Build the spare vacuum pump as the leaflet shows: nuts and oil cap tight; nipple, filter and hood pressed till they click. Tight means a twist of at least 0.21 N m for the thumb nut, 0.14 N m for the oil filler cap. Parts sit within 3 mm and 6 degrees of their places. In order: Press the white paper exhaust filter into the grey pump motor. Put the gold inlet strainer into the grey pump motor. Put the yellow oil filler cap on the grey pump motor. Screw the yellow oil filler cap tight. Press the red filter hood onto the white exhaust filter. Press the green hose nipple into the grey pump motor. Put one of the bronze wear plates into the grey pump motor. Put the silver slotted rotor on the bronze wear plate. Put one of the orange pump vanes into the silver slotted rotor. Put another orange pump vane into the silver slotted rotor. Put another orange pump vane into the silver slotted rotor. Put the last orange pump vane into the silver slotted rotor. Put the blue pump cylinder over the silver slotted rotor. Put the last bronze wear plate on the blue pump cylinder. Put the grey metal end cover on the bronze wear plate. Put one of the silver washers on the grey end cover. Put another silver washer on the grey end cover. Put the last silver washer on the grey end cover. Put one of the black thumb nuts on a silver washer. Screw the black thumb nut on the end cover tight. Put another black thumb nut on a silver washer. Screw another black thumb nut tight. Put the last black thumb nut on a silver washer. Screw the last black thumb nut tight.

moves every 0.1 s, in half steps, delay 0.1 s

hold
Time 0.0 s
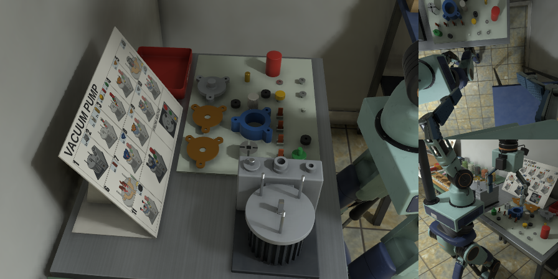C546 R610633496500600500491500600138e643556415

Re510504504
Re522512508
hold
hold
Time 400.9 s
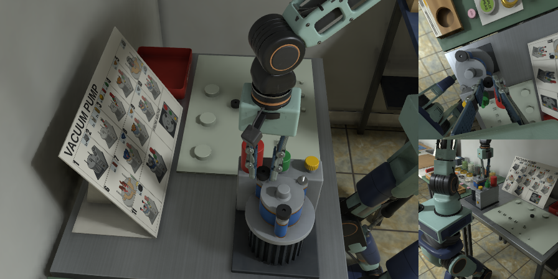C546 R521666382501600501406500534025e595554402

R498502499499594502500
R498502499500594500500
R500500497500592500500
R500502497500592500500
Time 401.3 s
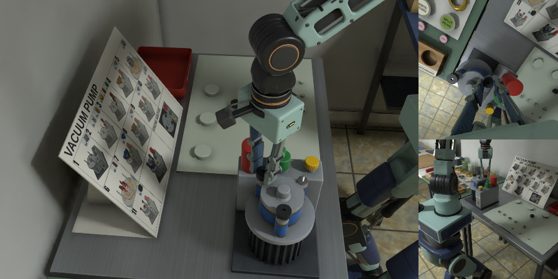C546 R521666382500600500450500587025e596554400

R500502497500592500500
R500502497500594500500
R500502497500592500500
R500502497500592500500
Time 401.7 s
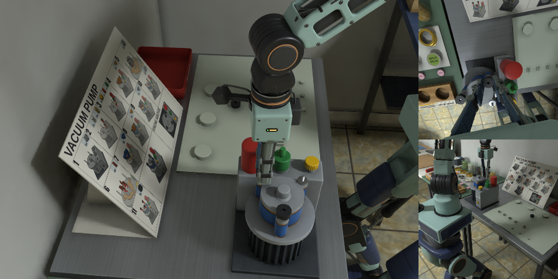C546 R520666382500600500518500598025e597555398

R500502497500592500500
R498502496500594500500
R498502496500594500500
R498502496500592500500
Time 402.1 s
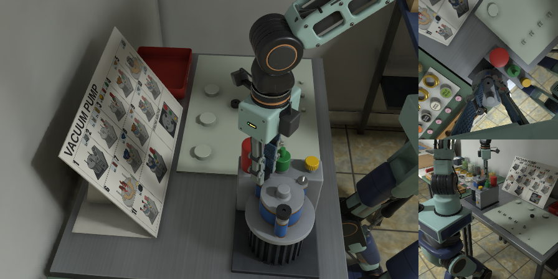C546 R521666383500600500577500564025e597555395

R498500496500592500500
R498502496500594500500
R498502496500594500500
R498502496500592500500
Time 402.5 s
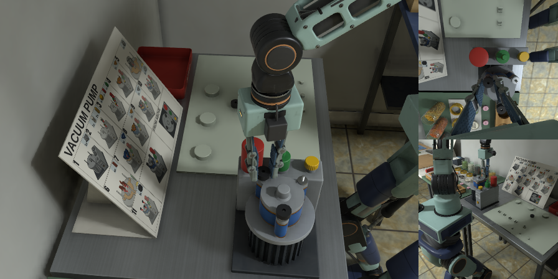C546 R521666383500600500600500500025e598556392

R498502496500592500500
R498500496500588500500
R498502496502584501500
R498502496502568501500
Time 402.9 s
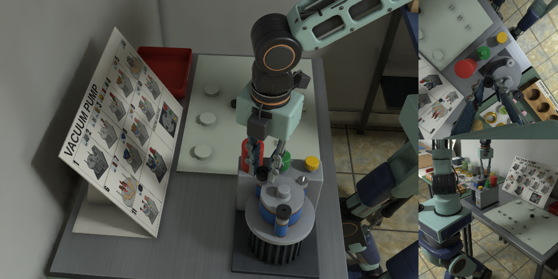C546 R521666383500600500578500437025e599557388

R498502496500550500500
R497502497499528502500
hold
hold
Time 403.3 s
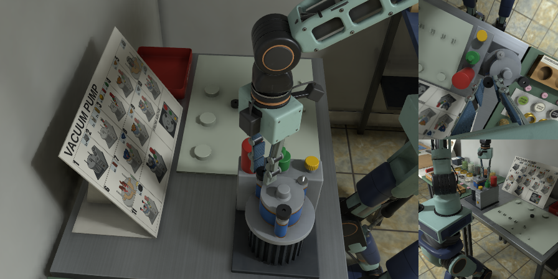C546 R521666383500600500555500417025e599557386

R498500499500500500500
hold
hold
hold
R500500500500500500500
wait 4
R500500500500500500514
R500500500500500500510
